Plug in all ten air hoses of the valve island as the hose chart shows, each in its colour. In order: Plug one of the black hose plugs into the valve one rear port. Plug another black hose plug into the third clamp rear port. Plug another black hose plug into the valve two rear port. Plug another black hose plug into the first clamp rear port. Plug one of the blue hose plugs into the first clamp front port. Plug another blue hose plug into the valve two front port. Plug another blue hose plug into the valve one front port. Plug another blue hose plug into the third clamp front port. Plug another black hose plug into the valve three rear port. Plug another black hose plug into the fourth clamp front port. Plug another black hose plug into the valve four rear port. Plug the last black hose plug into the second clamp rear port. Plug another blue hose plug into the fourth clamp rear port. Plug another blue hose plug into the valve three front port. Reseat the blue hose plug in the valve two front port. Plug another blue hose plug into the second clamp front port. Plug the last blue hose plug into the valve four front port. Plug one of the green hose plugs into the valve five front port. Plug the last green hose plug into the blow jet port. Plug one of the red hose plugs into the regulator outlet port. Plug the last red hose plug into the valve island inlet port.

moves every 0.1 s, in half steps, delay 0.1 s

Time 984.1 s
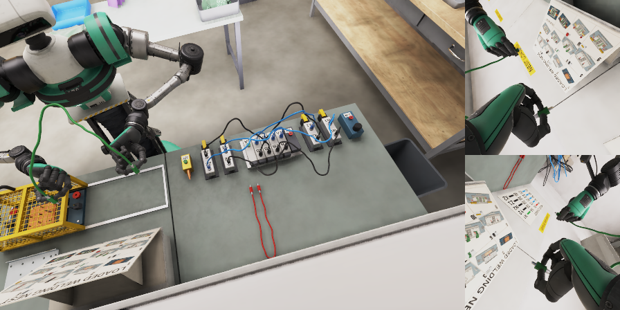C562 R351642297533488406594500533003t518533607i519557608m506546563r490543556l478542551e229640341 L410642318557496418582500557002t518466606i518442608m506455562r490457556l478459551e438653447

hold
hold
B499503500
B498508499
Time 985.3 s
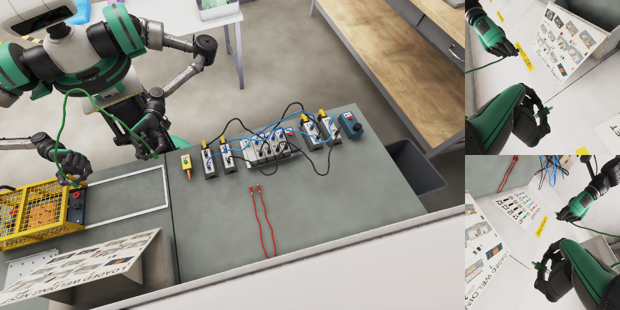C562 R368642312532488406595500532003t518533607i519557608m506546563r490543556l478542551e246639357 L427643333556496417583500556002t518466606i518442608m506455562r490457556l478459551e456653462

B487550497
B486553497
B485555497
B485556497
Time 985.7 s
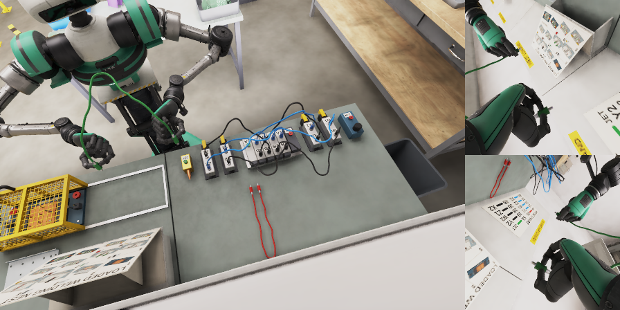C562 R383642327531488406595500531003t518533607i519557608m506546563r490543556l478542551e261639372 L442643347555496417583500556002t518466606i518442608m506455562r490457556l478459551e472653476

B486556497
B485556497
B485555497
B486554497
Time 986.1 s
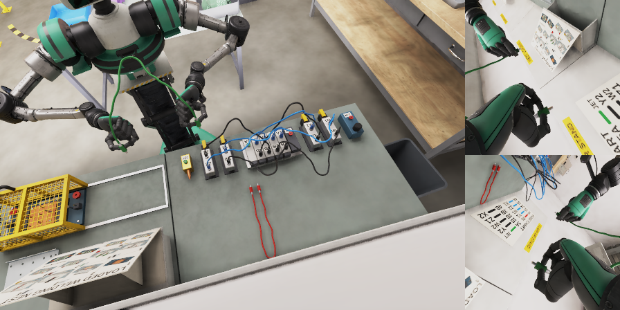C562 R400642342530488405595500530003t518533607i519557608m506546563r490543556l478542551e278639388 L459643361555496416584500555002t518466606i518442608m506455562r490457556l478459551e490653490

B487552498
B487549498
B488545498
B489541498
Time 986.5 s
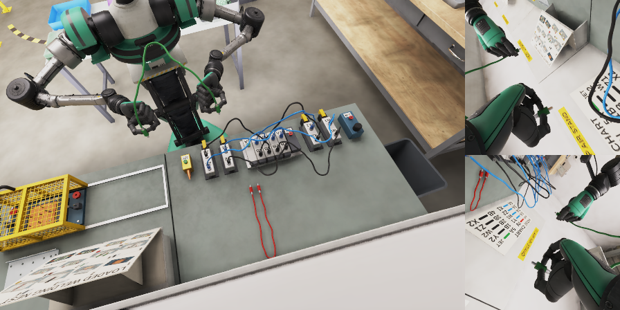C562 R415642355529488405595500530003t518533607i519557608m506546563r490543556l478542551e293639402 L474643374554496416584500554002t518466606i518442608m506455562r490457556l478459551e506653502

B490538498
B491533498
B493528498
B494522499
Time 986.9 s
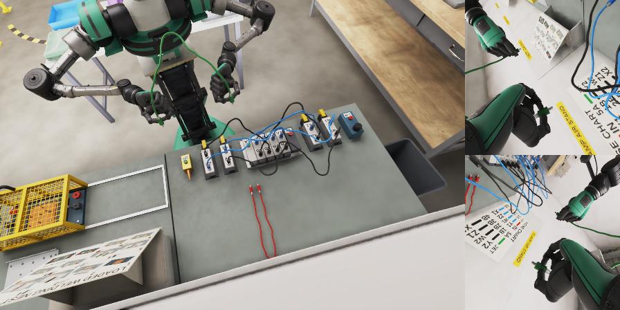C562 R425642364529488405596500529003t518533607i519557608m506546563r490543556l478542551e304639412 L484642383554496416584500554002t518466606i518442608m506455562r490457556l478459551e517653510

B495516499
B497510500
hold
hold
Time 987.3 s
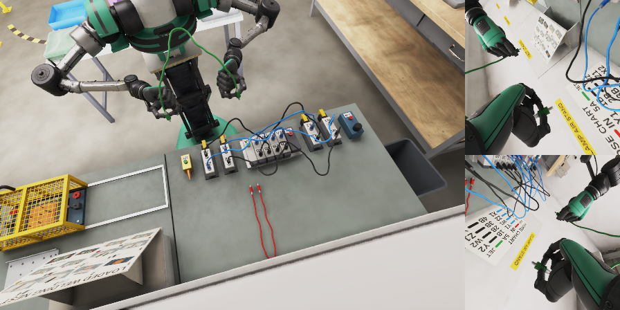C562 R428642367529488405596500529003t518533607i519557608m506546563r490543556l478542551e307639415 L488642386554496416584500554002t518466606i518442608m506455562r490457556l478459551e521653514

hold
R495510503508500502500 L498514504505498504500
R495522511515500504500 L499530513513498508500
R493536517525500507500 L498548521518498512500
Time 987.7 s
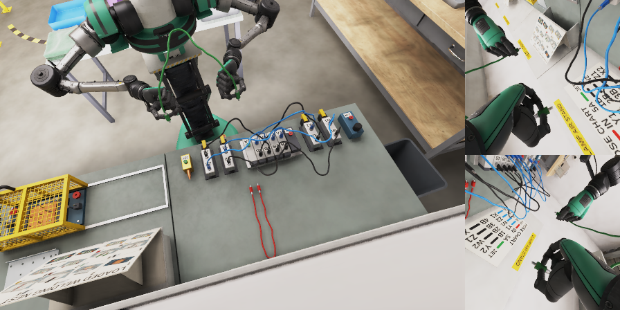C562 R428644368529493405596500529003t518533607i519557608m506546563r490543556l478542551e307639415 L487646387554500416584500554002t518466606i518442608m506455562r490457556l478459551e521653514

R490548517531500510500 L497558524523496516500
R487554516534500510500 L496566519527494518500
R487558514536500509500t500510494i501492496 L497568514527494518500
R490560510537500511500t500509495i501493497 L500570510523496516500
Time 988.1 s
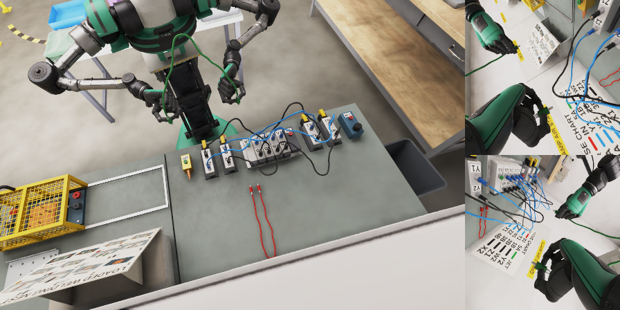C562 R425656371529516406596500529003t518534607i519557608m506546563r490543556l478542551e305637416 L487659391556520420582500557002t518466606i518442608m506455562r490457556l478459551e521652516

R491562504534500510500i501492496 L503574508518496512500t500488494i503515489
R491566504525500507500t500511494i501490495 L506572505513494508500t499492497i502511492r500500499l500499499
R490574502515502504500t500510494i501491495 L503572505508494504500t499495498i502509494
R488578501509502503500t500508495i501493496 L503572505505494504500i502508494
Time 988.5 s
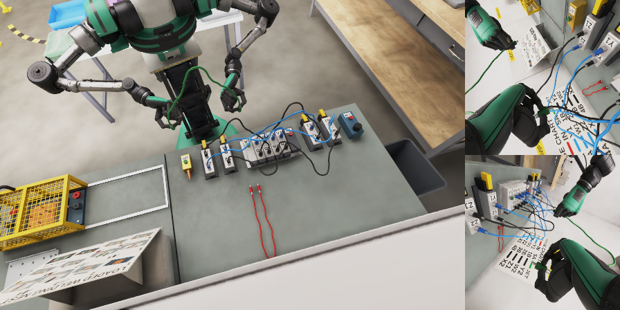C562 R423670372527534410596500529002t517534606i518557609m506546563r490543556l478542551e305638417 L488674392557531424580500560003t517466607i518443608m506455562r490457556l478458550e519656517

R490578500507502503500t501508495 L503574505504494502500
R490576500507502503500e504520502 L505574504502494503500
R489576498506502501500 L506574501501494502500
R489576495 L506574498500494500500
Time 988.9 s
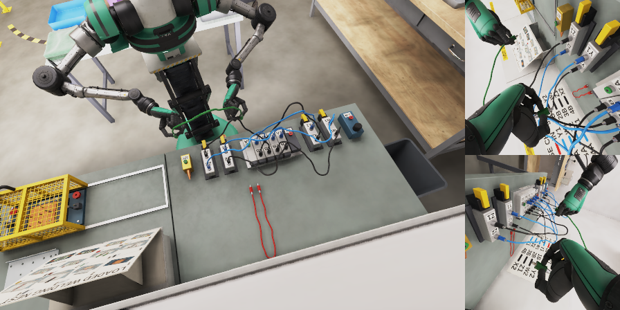C562 R421685371525538411596500527002t517534606i518558609m506546563r490543556l478542551e305643418 L489689393559534427577500563003t517467607i519443607m506455562r490457555l478458550e516663518

R489578495 L505574494499494498500
R492576491497502499500 L508574490498494497500
R492576489 L511572485496494498500e468544493
R494578487494502499500 L511570480496496498500
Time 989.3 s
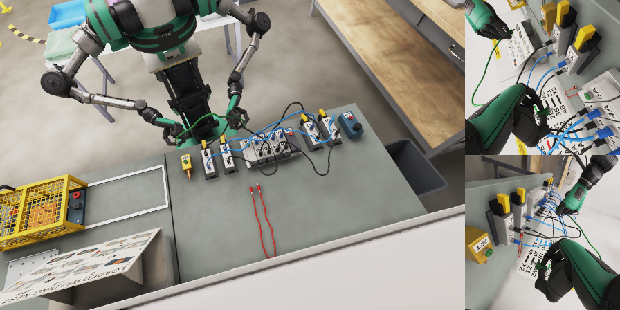C562 R419701370524538411596500526002t518534606i518558609m506546563r490543556l478542551e307651419 L491704391563532429575500566003t517467607i519443607m506455562r490457555l478458550e509672518

R494576485494502499500e516544509 L511568478495496496500
R496568483493502497500t501509495i502491495 L512560475494498495500t501493496i501508495
R499556481493500497500t501508496i502492496 L510550476494500495500t502491495i502509494
R500542486493500497500 L508532480t502489494i502511493
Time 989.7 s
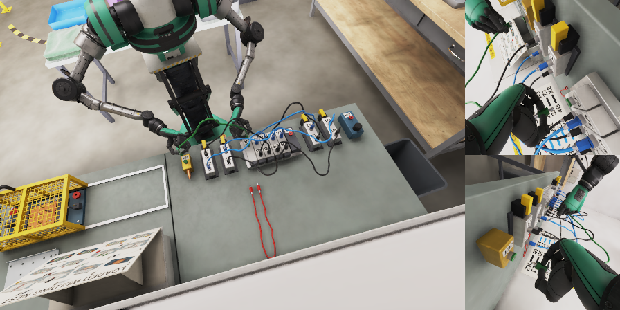C562 R419715366524534409597500525002t518534606i519557609m506546563r490543556l478542551e310660421 L493716386565527429574500568003t517466606i519443607m506455562r490457555l478458550e501681515

R500528490494500499500 L505522487498500497500t501490495i502510494
L504510492t501494497i501507496
R502504499
hold
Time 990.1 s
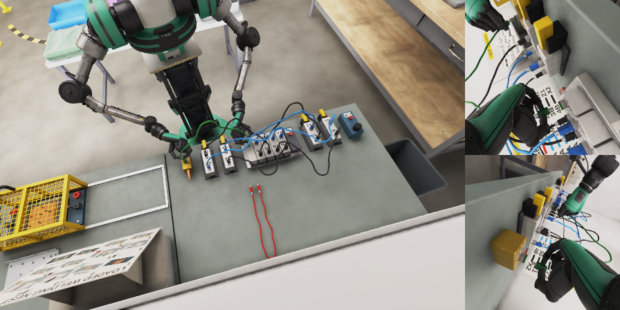C562 R419719365524531408597500525002t518534606i519557609m506546563r490543556l478542551e312663422 L494719384565526429574500568003t518466606i519443607m506455562r490457555l478458550e498684514

hold
hold
hold
hold
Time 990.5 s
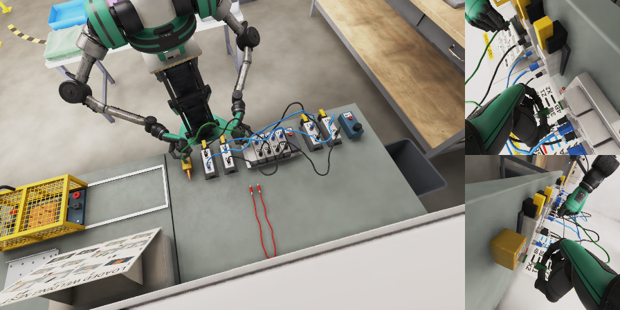C562 R419719365524531408597500525002t518534606i519557609m506546563r490543556l478542551e312663422 L494719384565526429574500568003t518466606i519443607m506455562r490457555l478458550e498684514

hold
hold
hold
hold
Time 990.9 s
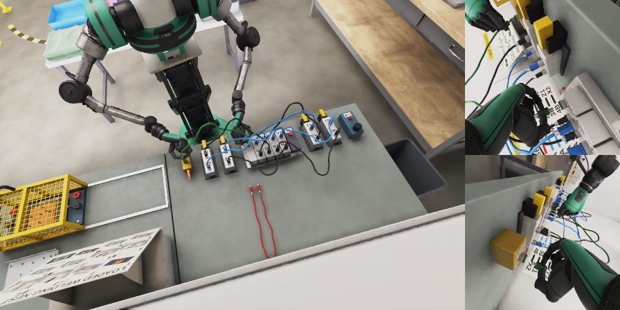C562 R419719365524531408597500525002t518534606i519557609m506546563r490543556l478542551e312663422 L494719384565526429574500568003t518466606i519443608m506455562r490457555l478458550e498684514

hold
hold
hold
hold
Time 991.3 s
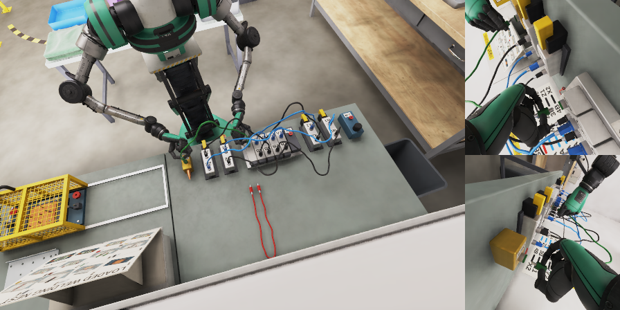C562 R419719365524531408597500525002t518534606i519557609m506546563r490543556l478542551e312663422 L494719384565526429574500568003t518466606i519442608m506455562r490457555l478458550e498684514

hold
hold
hold
hold
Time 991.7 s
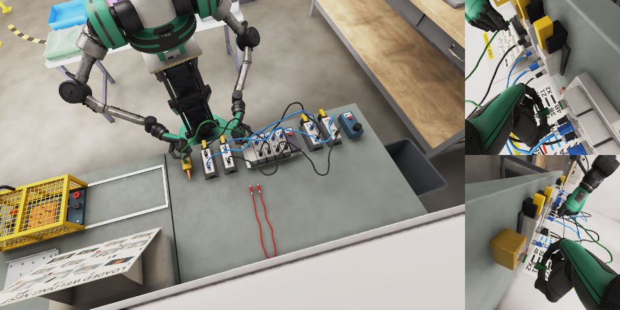C562 R419719365524531408597500525002t518534606i519557609m506546563r490543556l478542551e312663422 L494719384565526429574500568003t518466606i519442608m506455562r490457555l478458550e498684514

hold
hold
hold
hold
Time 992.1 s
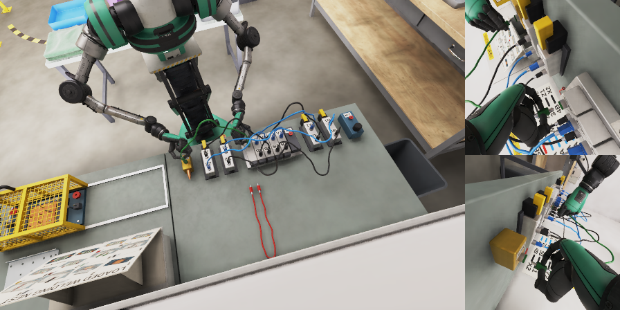C562 R419719365524531408597500525002t518534606i519557609m506546563r490543556l478542551e312663422 L494719384565526429574500568003t518466606i519442608m506455562r490457555l478458550e498684514

hold
hold
hold
hold
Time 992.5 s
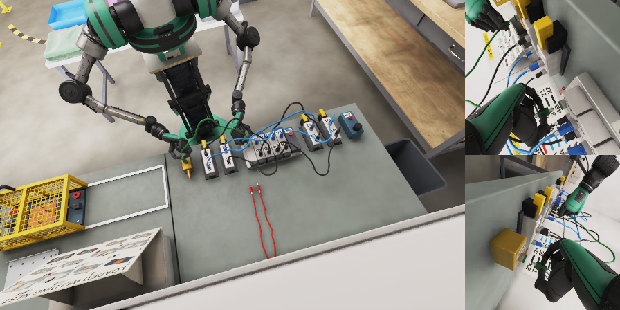C562 R419719365524531408597500525002t518534606i519557609m506546563r490543556l478542551e312663422 L494719384565526429574500568003t518466606i519442608m506455562r490457555l478458550e498684514

hold
hold
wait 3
L500502500501500504500
L500506500500500507500
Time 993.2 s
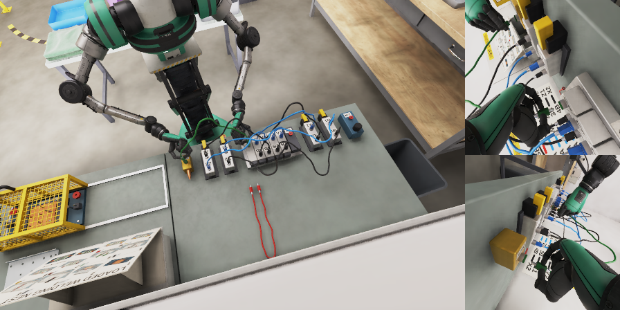C562 R419719365524531408597500525002t518534606i519557609m506546563r490543556l478542551e312663422 L494719384565526429574500567002t518466606i519442608m506455562r490457555l478458550e498684514

L503508501501500509500
L503510501502500510500
L503508501502500510500
L503508501502500510500
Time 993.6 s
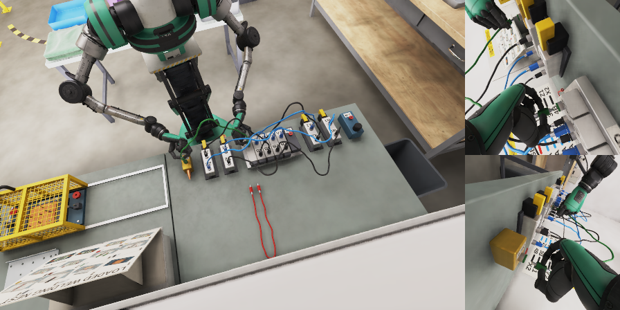C562 R419719365524531408597500525002t518534606i519557609m506546563r490543556l478542551e312663422 L494721384563532429574504568002t518466606i519442608m506455562r490457555l478458550e498684514

L501506502
Rt501507497i501492495 L501502502
hold
hold
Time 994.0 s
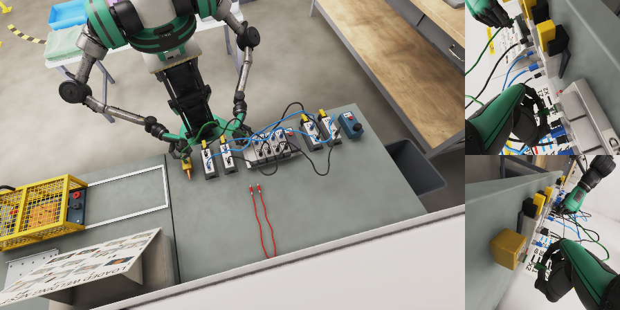C562 R419719365524531408597500525002t518534607i519557608m506546563r490543556l478542551e312663422 L494722384562534429573506568002t518466606i519442608m506455562r490457555l478458550e498684514

hold
hold
Lt502494498
hold
hold
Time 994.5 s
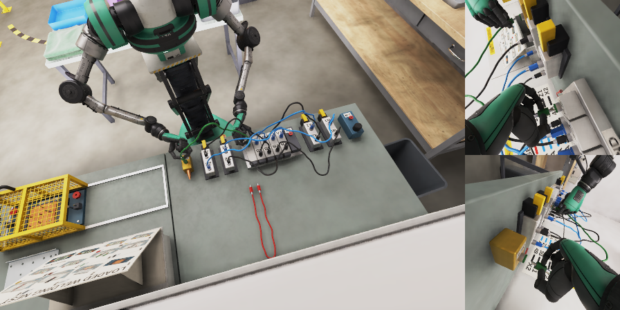C562 R419719365524531408597500525002t518534607i519557608m506546563r490543556l478542551e312663422 L494722384562534429573506568002t518466606i519442608m506455562r490457555l478458550e498684514

hold
hold
hold
hold
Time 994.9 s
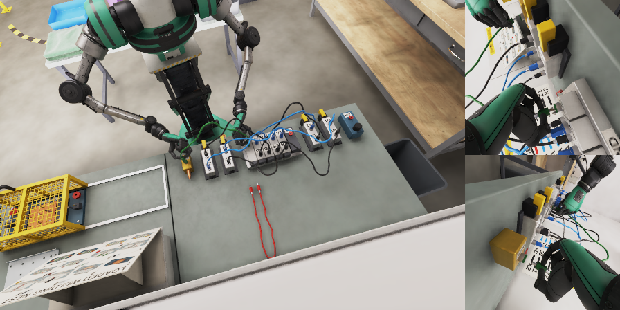C562 R419719365524531408597500525002t518534607i519557608m506546563r490543556l478542551e312663422 L494722384562534429573506568002t518466606i519442608m506455562r490457555l478458550e498684514

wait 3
L500500500
L500502500
L500506500
L498508501
L498508501
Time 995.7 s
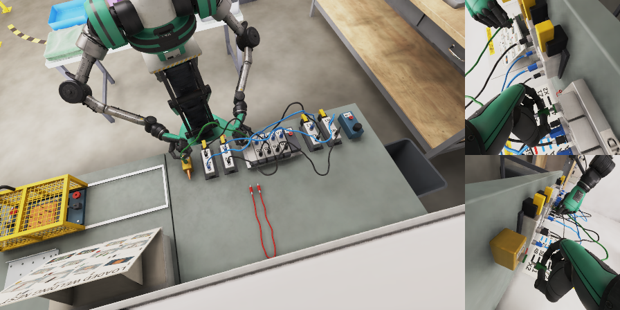C562 R419719365524531408597500525002t518534607i519557608m506546563r490543556l478542551e312663422 L494723384562534429573506568002t518466606i519442608m506455562r490457555l478458550e498684514

L500508500
L500508500t502492496i501508495
R500500500 L500508500t502490495i501510494
Lt503488494i502512493
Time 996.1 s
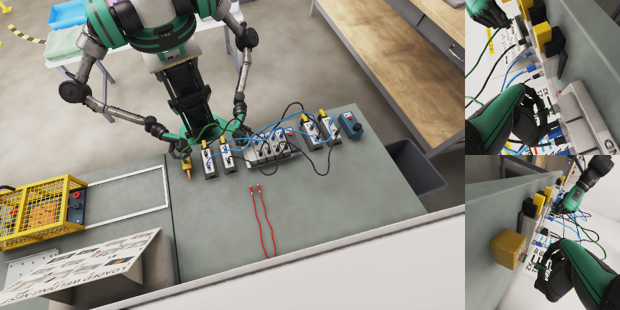C562 R419719365524531408597500525003t518534607i519557608m506546563r490543556l478542551e312663422 L494724384562534429573506568002t518466606i519442608m506455562r490457555l478458550e496685514

Lt503487493i502513492
Lt503486493i502515491
Lt503485492i499517488
hold
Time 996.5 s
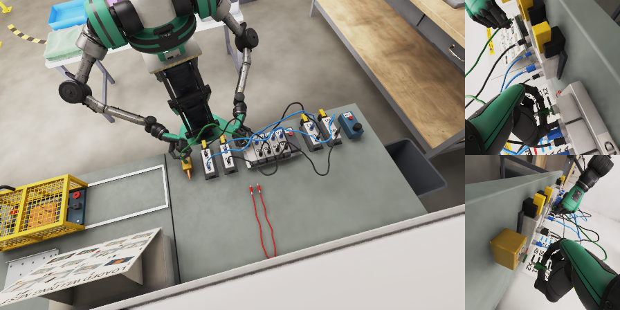C562 R419719365524531408597500525003t518534607i519557608m506546563r490543556l478542551e312663422 L494725384562534429573506568002t517465606i520442608m506455562r490457555l478458550e496685514

Li502515489
hold
hold
hold
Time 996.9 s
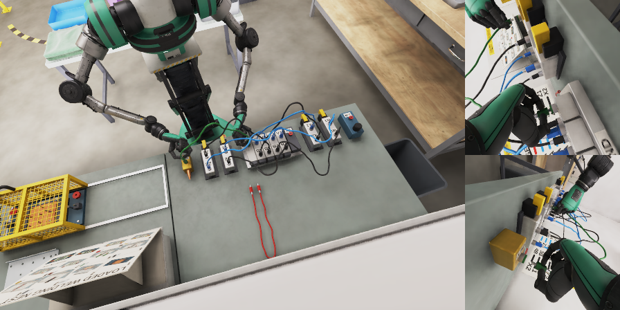C562 R419719365524531408597500525003t518534607i519557608m506546563r490543556l478542551e312663422 L494725384562534429573506568002t518466606i519443608m506455562r490457555l478458550e496685514

hold
hold
hold
hold
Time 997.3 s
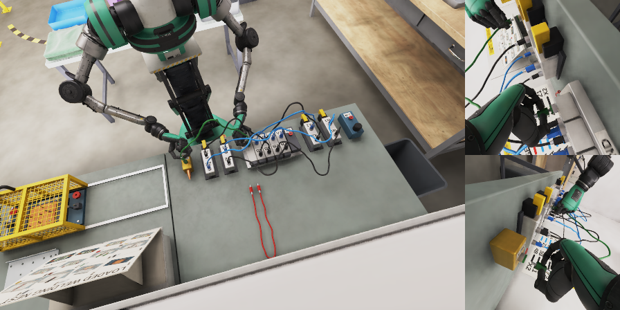C562 R419719365524531408597500525003t518534607i519557608m506546563r490543556l478542551e312663422 L494725384562534429573506568002t518466606i519443608m506455562r490457555l478458550e496685514

hold
hold
hold
hold
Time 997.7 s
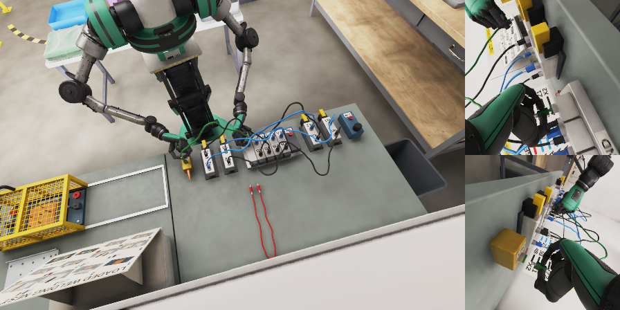C562 R419719365524531408597500525003t518534607i519557608m506546563r490543556l478542551e312663422 L494725384562534429573506568002t518466606i519443608m506455562r490457555l478458550e496685514

hold
hold
hold
hold
hold
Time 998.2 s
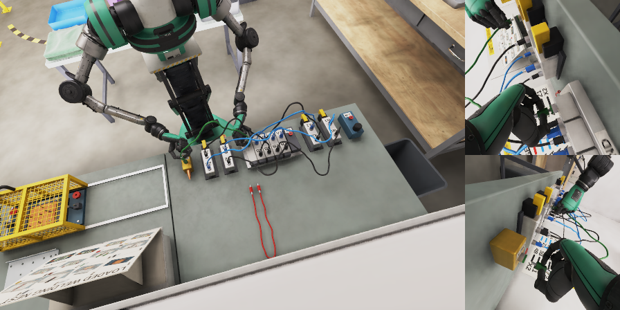C562 R419719365524531408597500525003t518534607i519557608m506546563r490543556l478542551e312663422 L494725384562534429573506568002t518466606i519443608m506455562r490457555l478458550e496685514

hold
L499504498
L500508500
L500514500
L500518500
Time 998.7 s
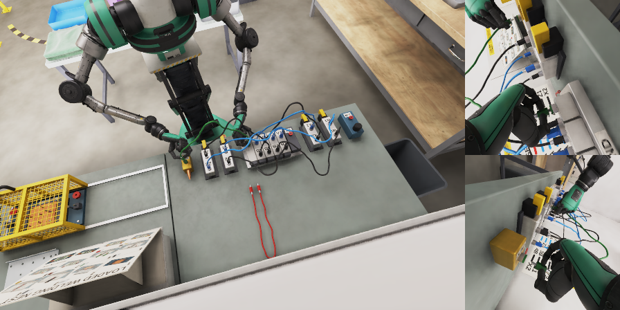C562 R419719365524531408597500525003t518534607i519557608m506546563r490543556l478542551e312663422 L494725384562533429573506568002t518466606i519443608m506455562r490457555l478458550e496686514

L500520500
L500522500
Rt501508496 L500520500
L500518500
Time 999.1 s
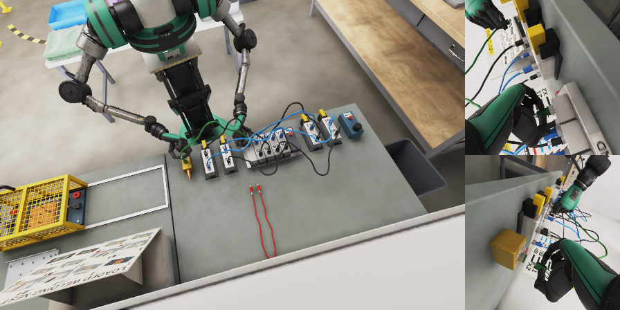C562 R419719365524531408597500525003t518534607i519557608m506546563r490543556l478542551e312663422 L494726384562533429573506568002t517465606i519442608m506455562r490457555l478458550e494687514

L500520500
L500522500
L500522500t503485492
hold
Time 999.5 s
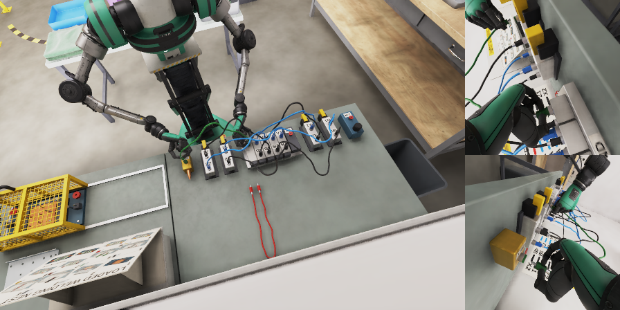C562 R418719365524531408597500525003t518534607i519557608m506546563r490543556l478542551e312663422 L494727384562533429573506568002t515465605i519442608m506455562r490457555l478458550e493687514

hold
hold
hold
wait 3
L500510500
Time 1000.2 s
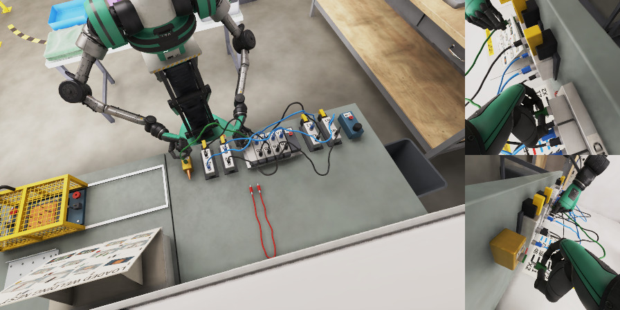C562 R419719365524531408597500525003t518534607i519557608m506546563r490543556l478542551e312663422 L494727385562533429573506568002t514465605i519442608m506455562r490457555l478458550e493688515

L500504500
L500500500
L500496500
L500492500
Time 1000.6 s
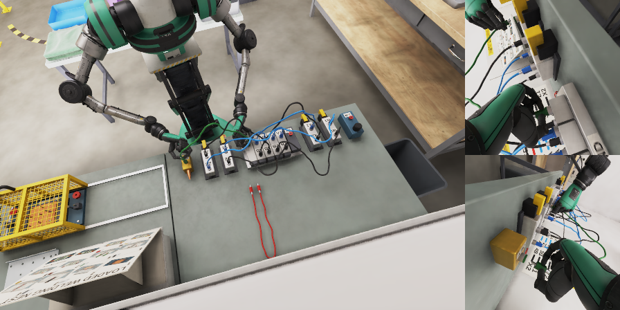C562 R419719365524531408597500525003t518534607i519557608m506546563r490543556l478542551e312663422 L494727385562534429573506568002t515465605i519442608m506455562r490457555l478458550e494687515

L500490500
L500490500
hold
hold
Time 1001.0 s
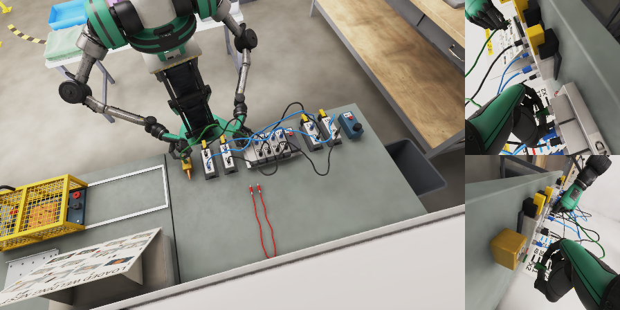C562 R419719365524531408597500525003t518534607i519557608m506546563r490543556l478542551e312663422 L495727384562534430573506568002t517465606i519442608m506455562r490457555l478458550e495686515

hold
hold
hold
hold
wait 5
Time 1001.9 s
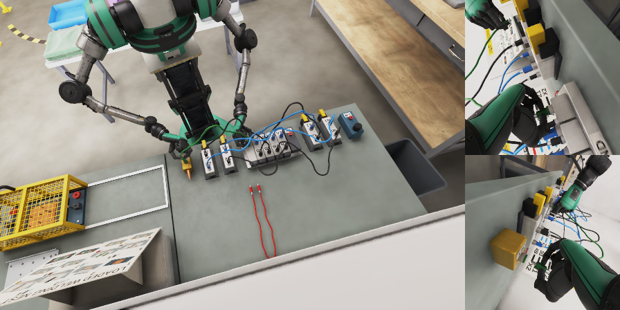C562 R419719365524531408597500525003t519534607i519557608m506546563r490543556l478542551e312663422 L495726384562534429573506568002t518465606i519442608m506455562r490457555l478458550e495686515

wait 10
Lt501485491
hold
hold
hold
hold
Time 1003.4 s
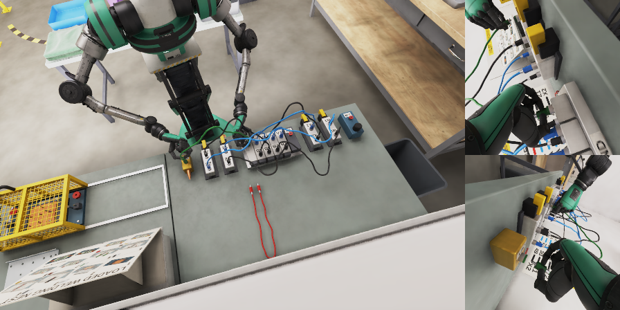C562 R419719365524531408597500525003t519534606i519557608m506546563r490543556l478542551e312663422 L495726384562534429573506568002t518465606i519442608m506455562r490457555l478458550e495686515

hold
hold
hold
hold
hold
hold
Lt500485491
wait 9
